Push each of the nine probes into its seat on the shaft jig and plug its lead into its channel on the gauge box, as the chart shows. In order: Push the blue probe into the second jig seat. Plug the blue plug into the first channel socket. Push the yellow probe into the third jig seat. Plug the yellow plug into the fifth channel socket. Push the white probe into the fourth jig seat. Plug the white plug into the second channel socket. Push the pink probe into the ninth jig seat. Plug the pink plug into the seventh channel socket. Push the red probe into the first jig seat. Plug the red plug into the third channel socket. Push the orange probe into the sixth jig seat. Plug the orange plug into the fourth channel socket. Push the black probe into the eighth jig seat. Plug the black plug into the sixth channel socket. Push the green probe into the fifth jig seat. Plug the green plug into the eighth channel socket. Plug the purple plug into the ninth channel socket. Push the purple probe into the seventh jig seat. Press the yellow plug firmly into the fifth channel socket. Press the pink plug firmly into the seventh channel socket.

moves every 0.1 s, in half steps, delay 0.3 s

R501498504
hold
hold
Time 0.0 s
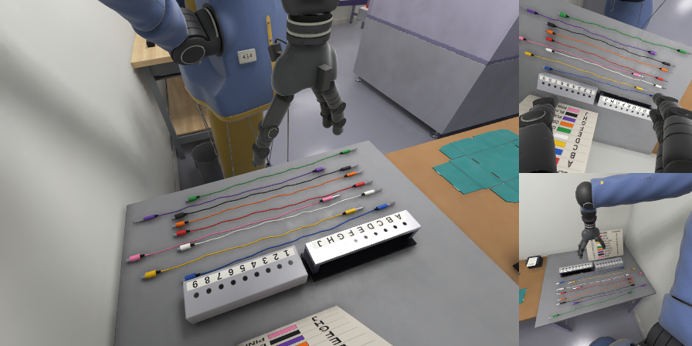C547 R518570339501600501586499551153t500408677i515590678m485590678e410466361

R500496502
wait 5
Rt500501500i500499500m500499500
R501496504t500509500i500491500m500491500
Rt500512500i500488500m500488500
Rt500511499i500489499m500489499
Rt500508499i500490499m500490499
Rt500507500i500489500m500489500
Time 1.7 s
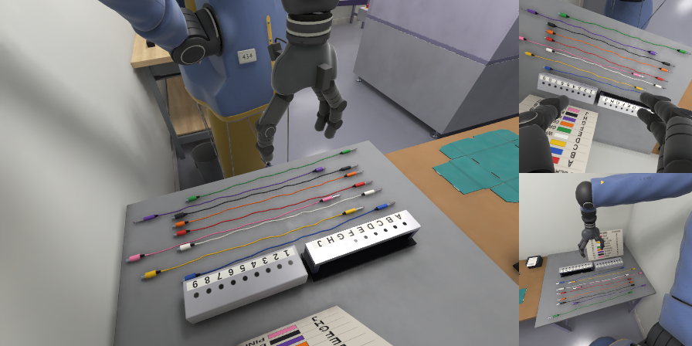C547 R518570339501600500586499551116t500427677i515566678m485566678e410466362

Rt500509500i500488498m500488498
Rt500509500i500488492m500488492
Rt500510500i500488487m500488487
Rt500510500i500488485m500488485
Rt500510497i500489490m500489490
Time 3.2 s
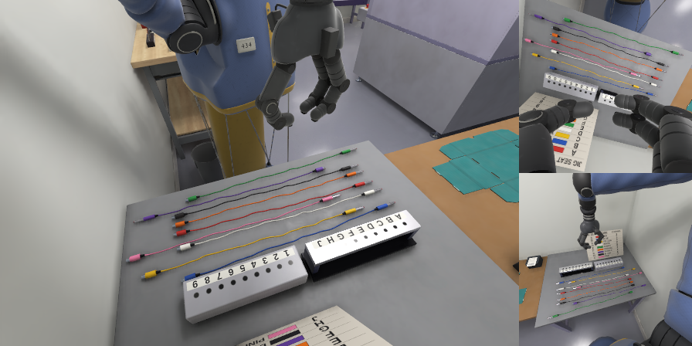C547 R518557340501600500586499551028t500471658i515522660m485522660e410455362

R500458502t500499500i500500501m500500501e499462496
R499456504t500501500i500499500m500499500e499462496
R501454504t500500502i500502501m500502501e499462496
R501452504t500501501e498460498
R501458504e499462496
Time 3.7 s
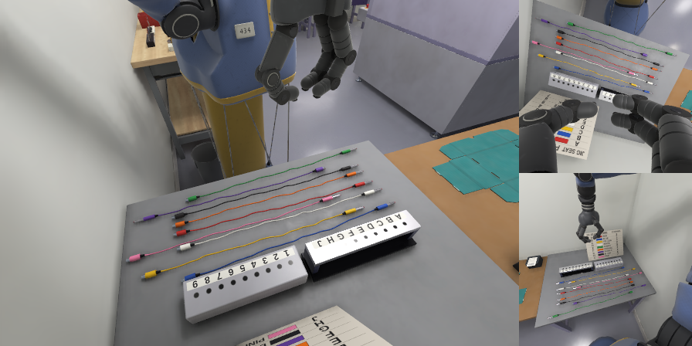C547 R518546339501600501586499551022t500476657i515520660m485520660e410444362

R501454504e499462496
R501454504e499462496
R499454504e498460498
R499456504e498460498
R501456504e499462496
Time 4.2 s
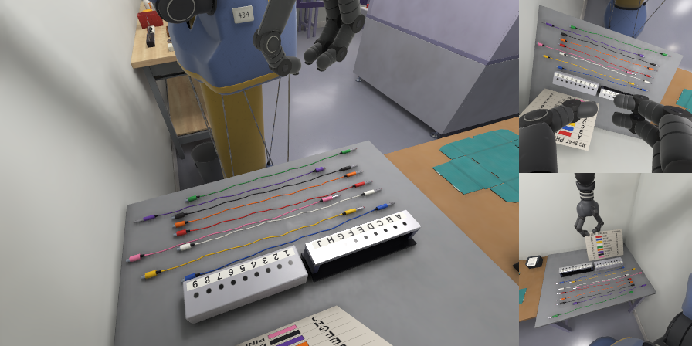C547 R518535340501600500586499551022t500477658i515521660m485521660e410433362

R502458502e499464494
R502462502e499464494
R501472504e499472492
R501484504e499486494
hold
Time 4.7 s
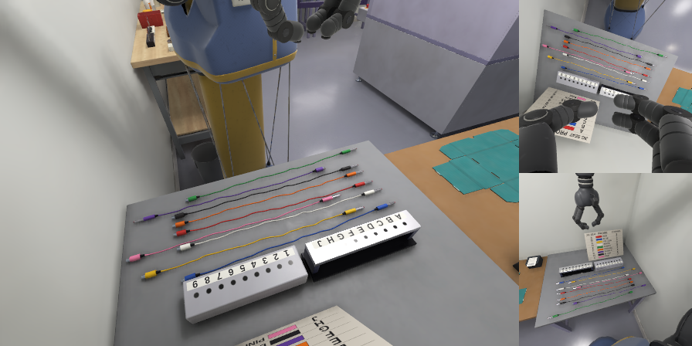C547 R518524339501600500586499551022t500477658i515521660m485521660e410422362

hold
hold
hold
hold
B500503496
B499511487
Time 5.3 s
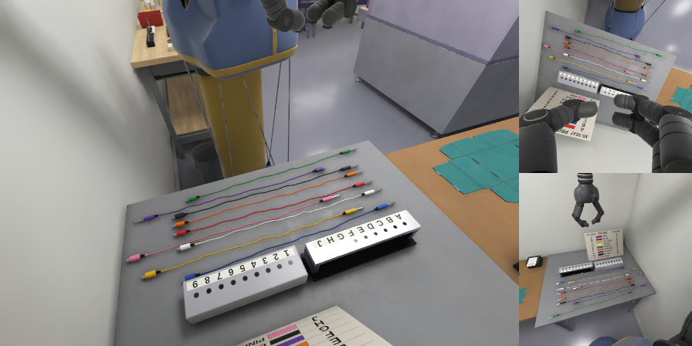C547 R518522339501600501586499551022t500477658i515521660m485521660e411417362

B499522475
B499533463
B499542453
B499551443
B499558434
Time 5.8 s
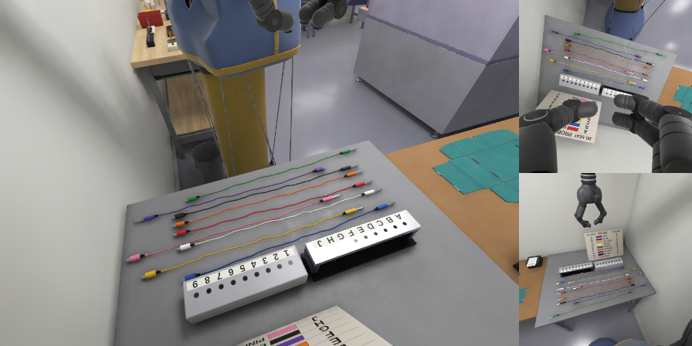C547 R514522341501600501588499547022t500477658i515521660m485521660e409417367

B499564428
B500568423
B500570420
R502498502 B500571420
B500570421
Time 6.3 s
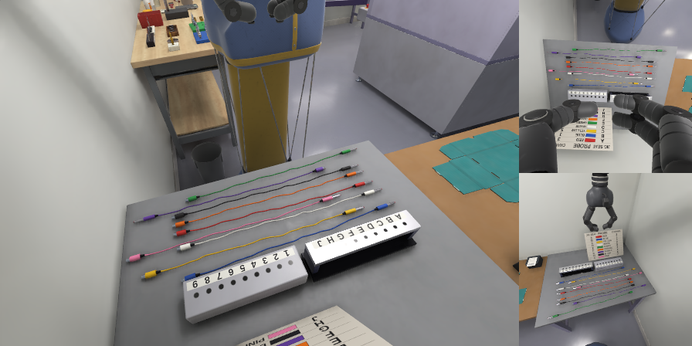C547 R501522351501600500597499526022t500477658i515521660m485521660e405417398

B500567424
B499562429
B499556437
B499548446
B499539456
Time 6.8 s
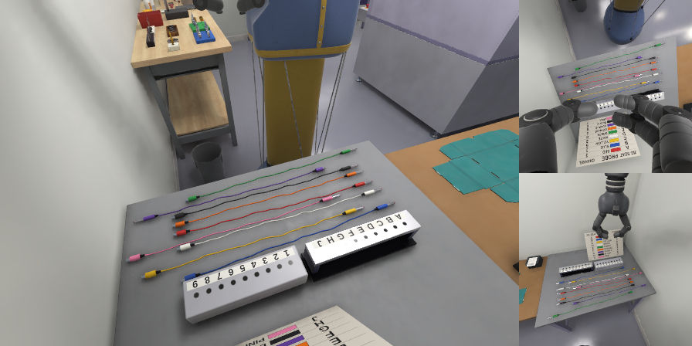C547 R488522368501600500600499498022t500477658i515521660m485521660e408418440

B499529467
B499519478
B499509490
hold
hold
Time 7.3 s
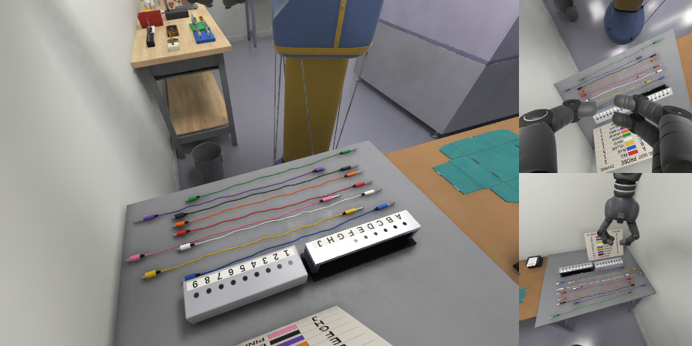C547 R482522378501600500598499481022t500477658i515521660m485521660e416418466

hold
hold
R507496503 E502500
E519500
E548501
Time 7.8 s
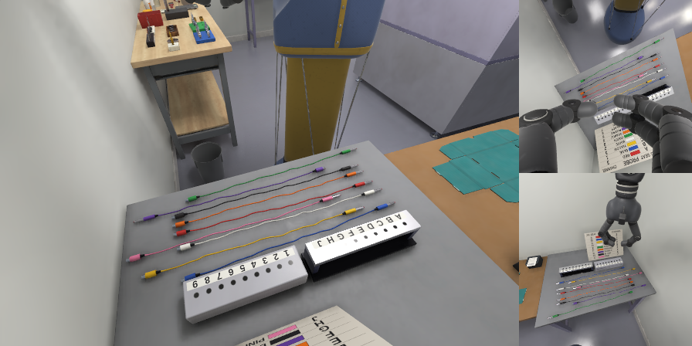C547 R482522379501600500598499480022t500477658i515521660m485521660e418418468

E577501
E592501
E585501
E557501
hold
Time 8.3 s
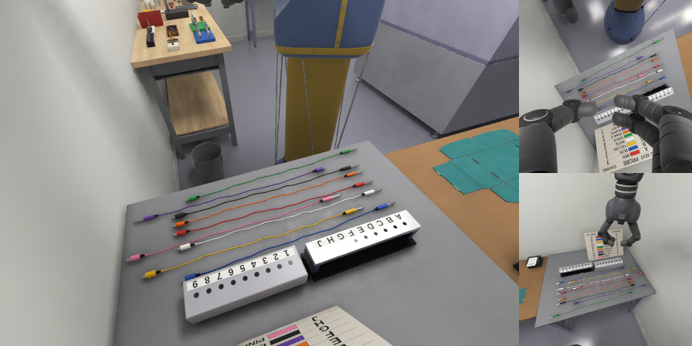C547 R482522379501600500598499480022t500477658i515521660m485521660e418417468

hold
hold
hold
hold
hold
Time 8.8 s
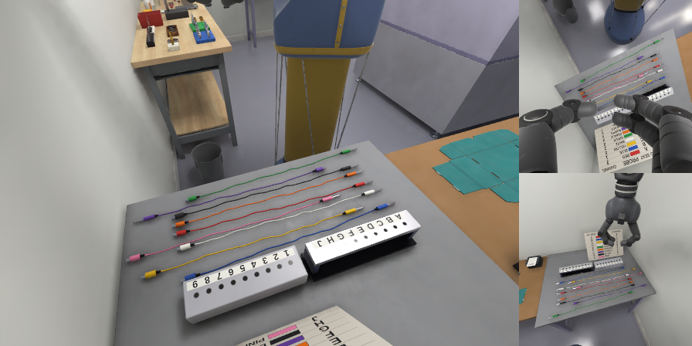C547 R482522379501600500598499480022t500477658i515521660m485521660e418417468

R526500498500496500500
R547506493500490500500
R561524487500472502500
R561544487500452502500e533502453
R559554489500442502500e533504453
R555556492500442500500e529510453
R553558492500442500500e527514451
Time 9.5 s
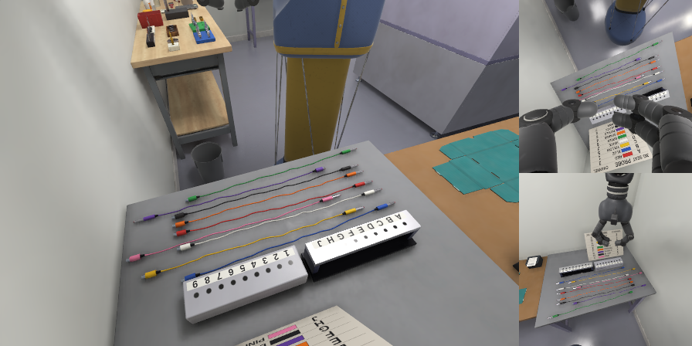C547 R489524378500600500599500490022t500477658i515521660m485521660e422417462

R553558492500442500500e529516449
R553560492500442500500e533516449
R553560492500442500500e533518451
R553560490500442498500e533520451
R553558490502444498500
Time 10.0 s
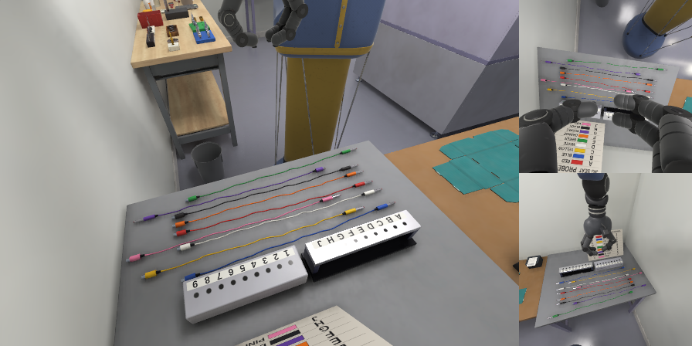C547 R503540374498600501591501541022t500477658i515521660m485521660e432418449

R553560490502444498500
R553562492500442498500
R551562490500442498500e539524452
R551560492499442496500e542524453
R553560490499442496500e537532452
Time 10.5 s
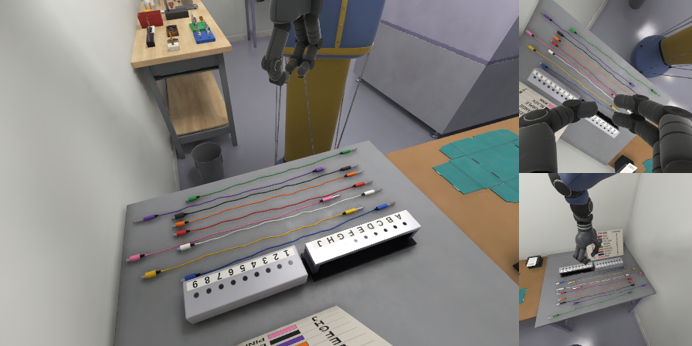C547 R517556371498600502558500581022t500477658i515521660m485521660e443422436

R553562492499442496500e518558443
R551562490499442496500e518564443
R551562490499444496500e529550449
R553562490499444496500e542538455
R553562492499442496500e546536457
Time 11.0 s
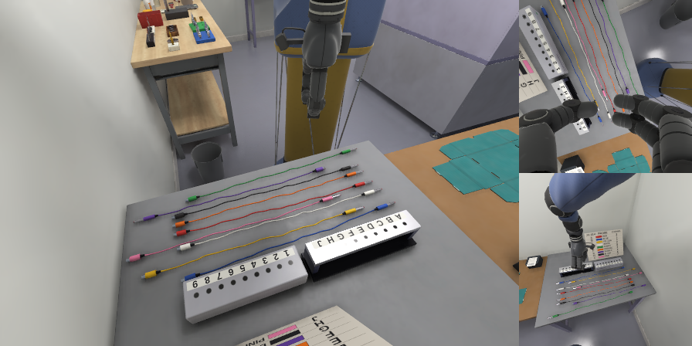C547 R530573368499600501509499600022t500477658i515521660m485521660e454430422

R553562490499442494500e545534461
R553562490499442494500e530558455
R551564490499442494500e517572453
R551564490497444492500
R551564490497444492500
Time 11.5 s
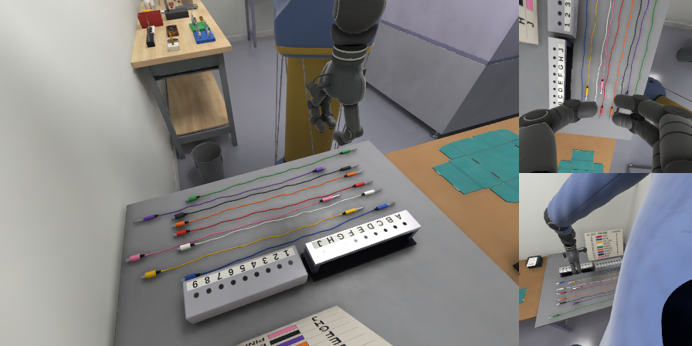C547 R543590365502600503457499590022t500477658i515521660m485521660e465440410

R555564492497442492500e533560463
R555564492497442492500e523574462
R553566490495444493500
R551566488495444491500
R553566490495442491500e526574470
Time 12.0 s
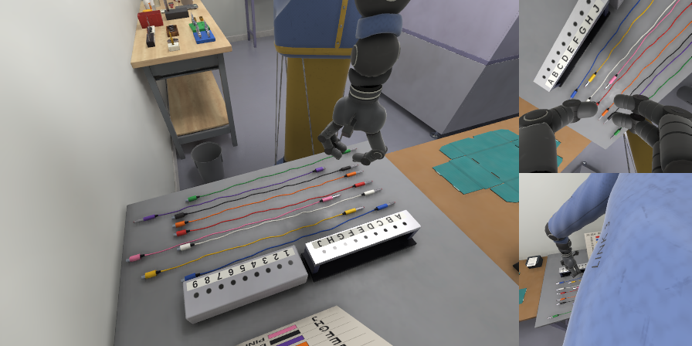C547 R557608362506600504418503556022t500477658i515521660m485521660e474455400

R553566490495444491500e522580470
R553568490495444491500e533570475
R553566488492444489500e527574478
R553568490492446489500e527576480
R549566491495460493500e534570481
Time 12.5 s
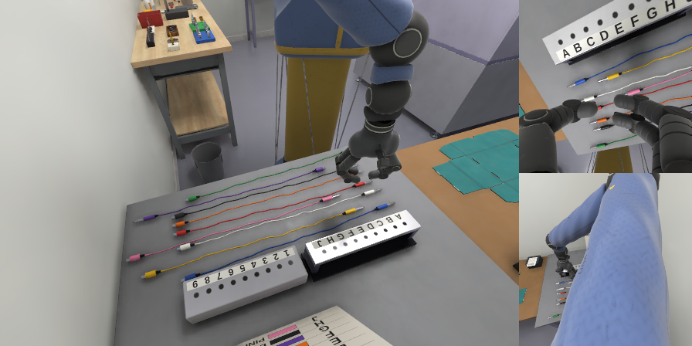C547 R570626358511599505401511508022t500477658i515521660m485521660e482473392

R543560491495476497500e530574483
R536550495497490496500e514574488
R524538498498498498500e509558493
R514518498e503534495
Re500516498
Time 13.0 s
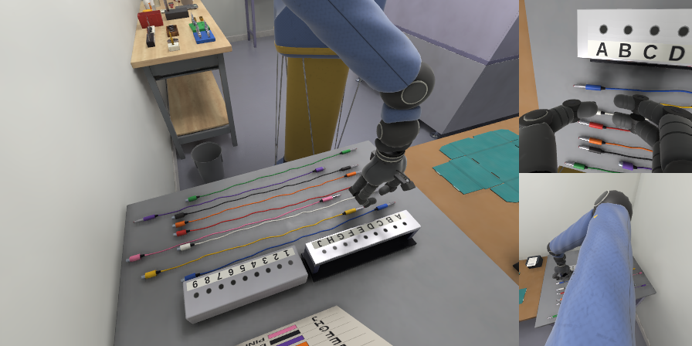C547 R583643355515599506407517468022t500477658i515521660m485521660e491490387

hold
hold
R515500506
R528504510
R536506513
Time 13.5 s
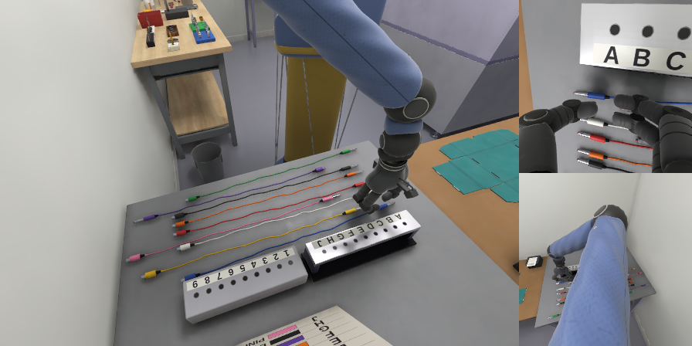C547 R586649355516599506407517467022t500477658i515521660m485521660e492498386

R536506511
R536506511
R532508511
R522516509
R513524506
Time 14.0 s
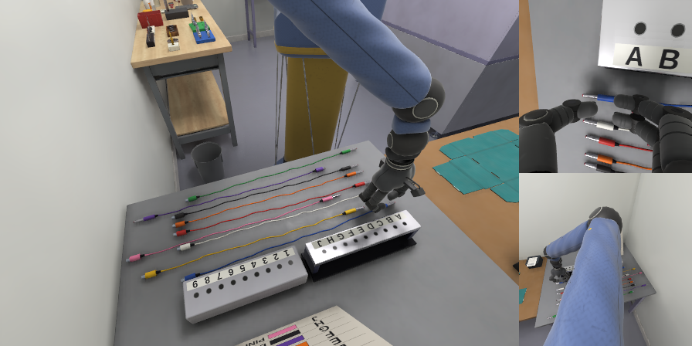C547 R592650356516599506407517467022t500477658i515521660m485521660e497500385

R507524503
R505520503
R504514501
R504510501
R502504502
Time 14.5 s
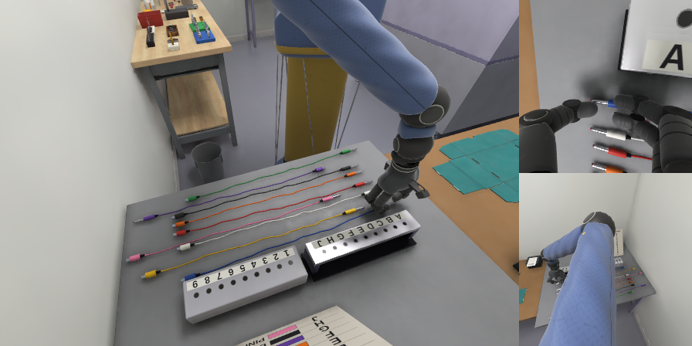C547 R597655358516599506407517467022t500477658i515521660m485521660e501504384

hold
hold
hold
hold
hold
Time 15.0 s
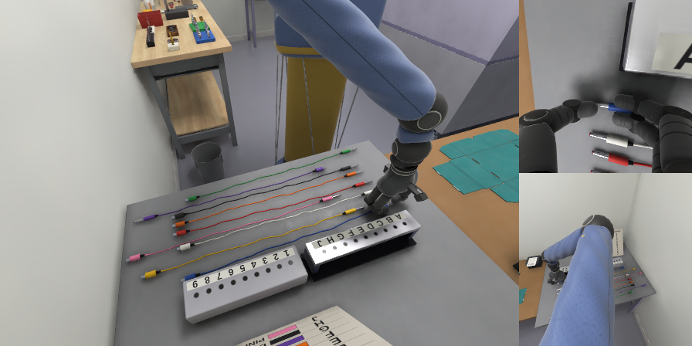C547 R597658358516599506407517467022t500477658i515521660m485521660e502506384

R500498500
hold
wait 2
R507498505
R514498512
R528498522
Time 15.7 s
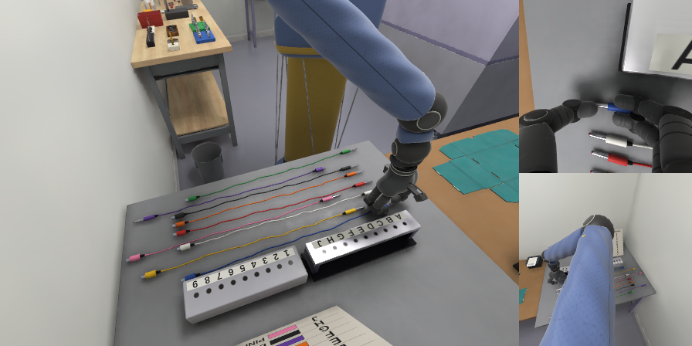C547 R597658358516599506407517467022t500477658i515521660m485521660e502506384

R539498529
R546498534
R544500534
R537500529
R527498520
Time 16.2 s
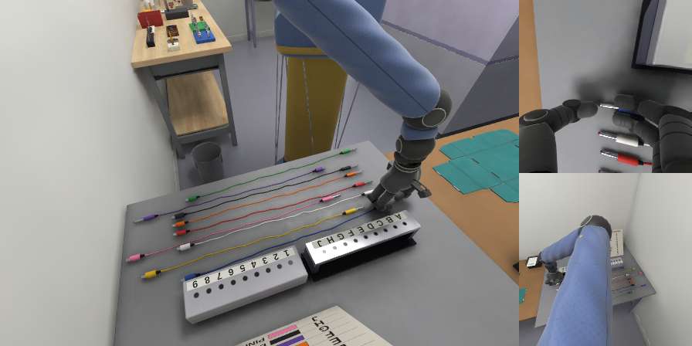C547 R602658361516599506407517467022t500477658i515521660m485521660e505507384

R514494512
R505492503
R498480500
R498470500
R498474500
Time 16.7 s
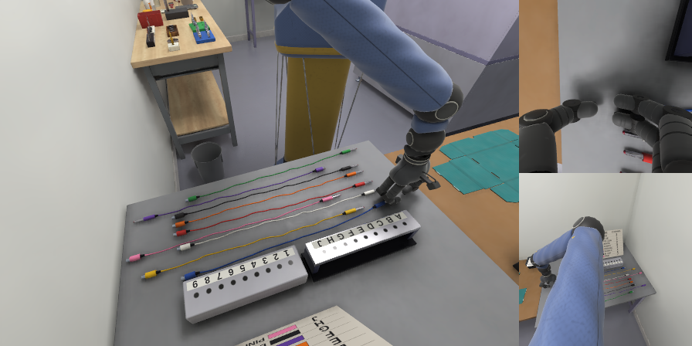C547 R610658367516599506407517467022t500477658i515521660m485521660e511508384

hold
R500498502
hold
hold
hold
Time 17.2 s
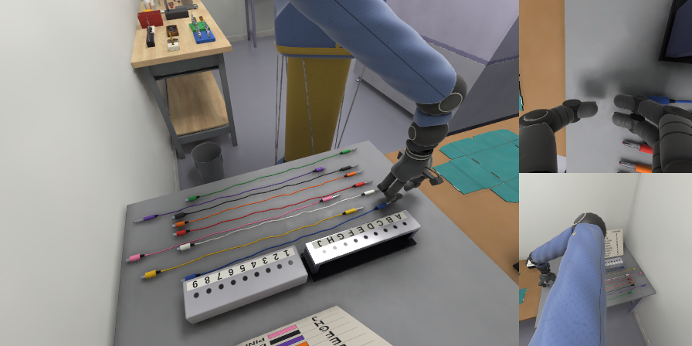C547 R610653367516599506407517467022t500477658i515521660m485521660e510505384

R496496499502508500500t500501500
R491494497504518501500
R491494497507532503500e488514500
R496494499509544505500e488520498
R498496498511552506500
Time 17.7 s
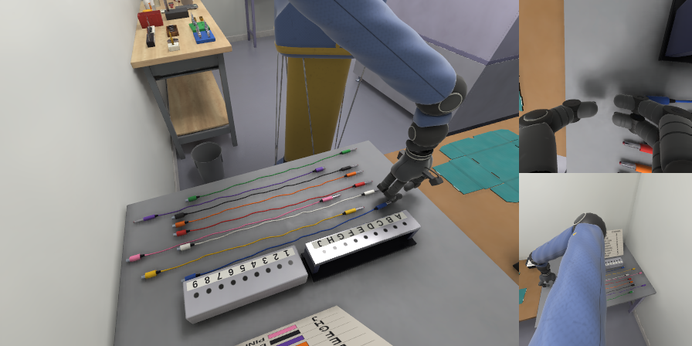C547 R609653367516598506407517469022t500477658i515521660m485521660e509505384

R498498498511554506500
R500498502511554506500
R500496502511554506500
R500496500511554506500
R500498500511552506500
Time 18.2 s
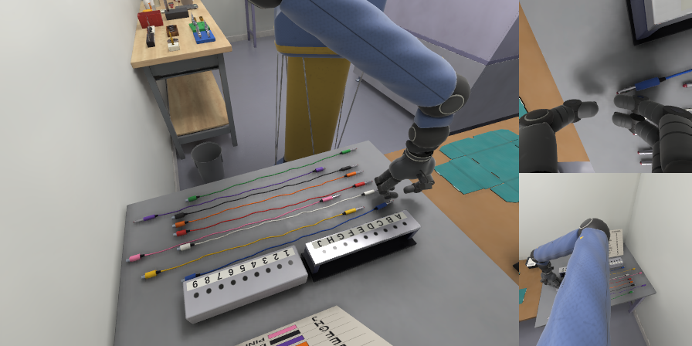C547 R608653366515599508401514508022t500478658i515521660m485521660e505511384

R500498500511552508500
R500496500511552508500
R500498500511552508500
R500498500511552508500e498522502
R500498500512552510500
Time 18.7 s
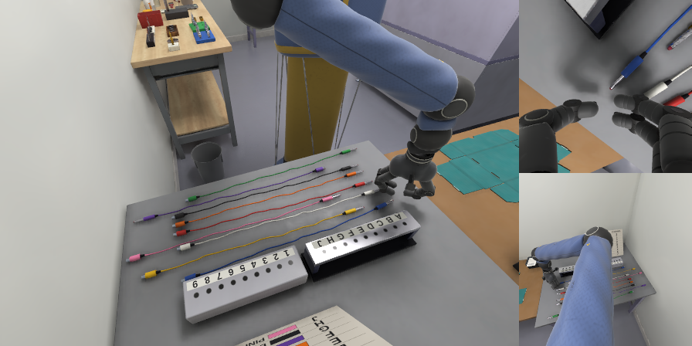C547 R607652366514598511417506555021t500478658i515521660m485521660e502518385

R500496500512550510500
R498496500509544509500
R496496499507534507500
R489492496505520503500
R481490493
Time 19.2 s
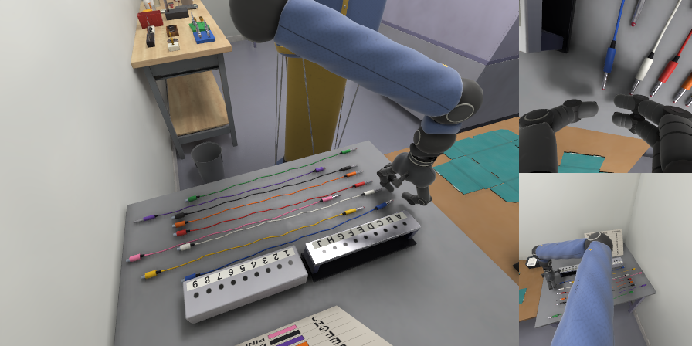C547 R606652366513598516451492587021t500478658i515521660m485521660e502525385

R483492494
hold
hold
hold
R484498490496498499500
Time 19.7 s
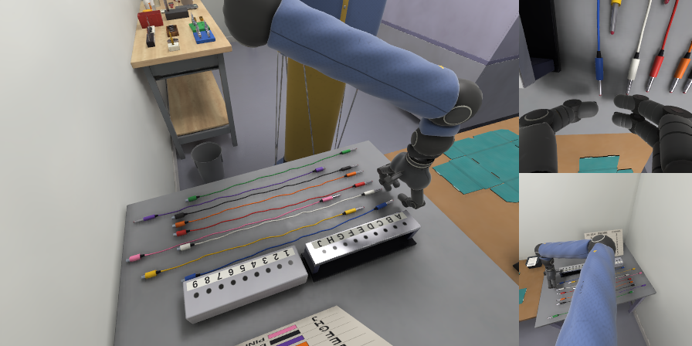C547 R603651364513598517467488594021t500478658i515521660m485521660e498526385

R465498481490494498500
R450496475485492496500
R450496475483490494500
R456496476487492496500
R458498476
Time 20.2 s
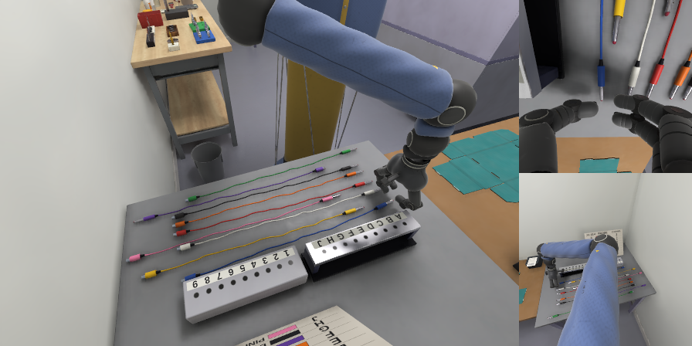C547 R599651362513598514465491593021t500478658i515521660m485521660e494525385

R472502478t500497501
hold
R501506492t500495502
Rt500494502
R499504492t500492502
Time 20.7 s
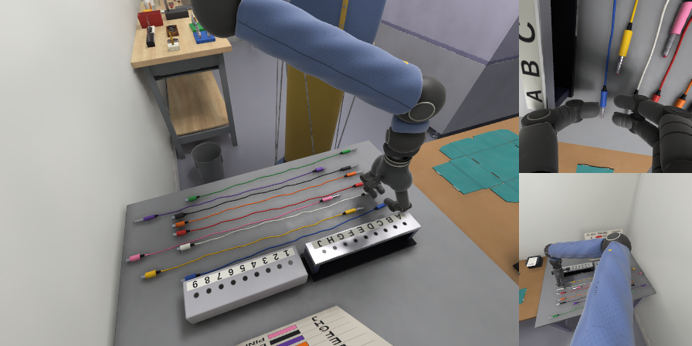C547 R589649357515599505458502591018t500481657i515521660m485521660e483522387

R496504488506494501500
R494502487504484499500t500491502
R496502486502466500500t500491502
R499502490502452500500t500491502
R505500491500444498500
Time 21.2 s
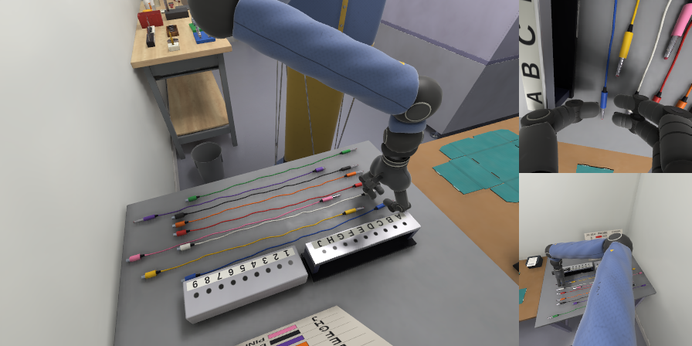C547 R589650357516599504456504590019t500480658i515521660m485521660e482522387

R505500495498442498500t500493502e529470494
R504500497496440499500
R504498499496440499500t500499501
R500496502495442497500t500505499
R498496500493442495500
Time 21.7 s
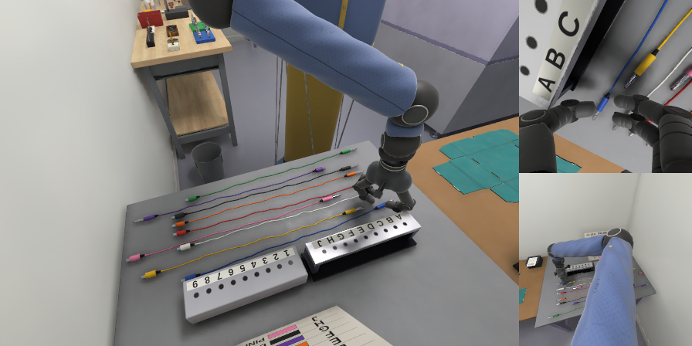C547 R587650355517598506424509564027t500473659i515521660m485521660e484516386

R500496500493442495500t500505499
R500498502491442495500
R500498500491442495500
R500498500491442495500
R500498500493450495500
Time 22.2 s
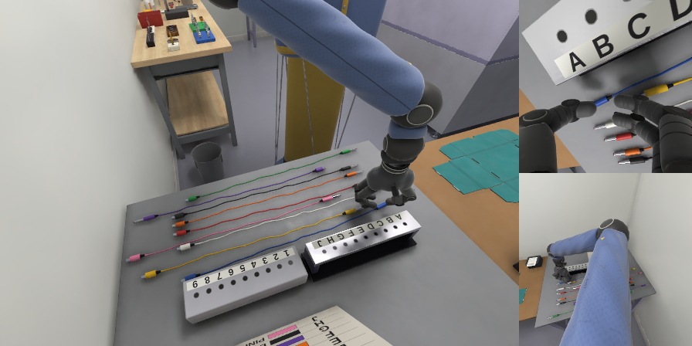C547 R587650355516598509402514515024t500475659i515521660m485521660e489508385

R500496500495462497500
R491498497498476498500
R491494491498486498500
R491496493
hold
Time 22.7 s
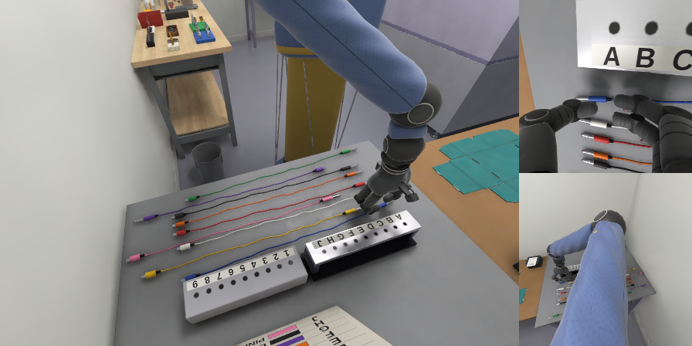C547 R587650354515598510407518469022t500477659i515521660m485521660e493502385

hold
hold
R516500510500498500500
R529502516498498500500e526502498
R536502521496498501500
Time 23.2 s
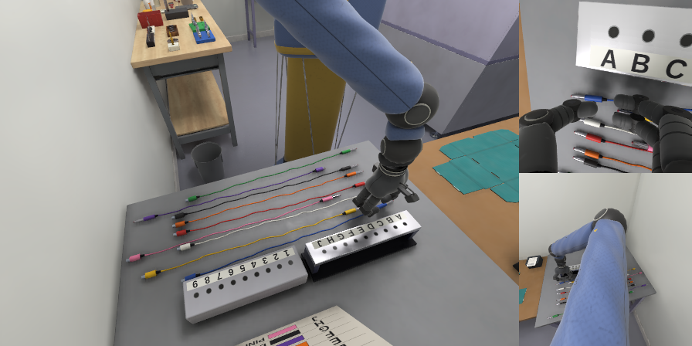C547 R585650353516598510409518463022t500477659i515521660m485521660e492500385

R536502521496498501500
R536502521498496498500
R533506519
R522514513498498500500
R513522508
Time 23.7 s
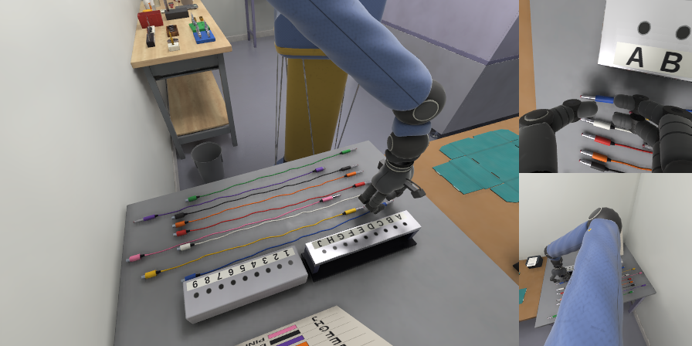C547 R591650357515598508410517461022t500477659i515521660m485521660e497500385

R507524505
R505522503
R505516503
R505510503
R502504502
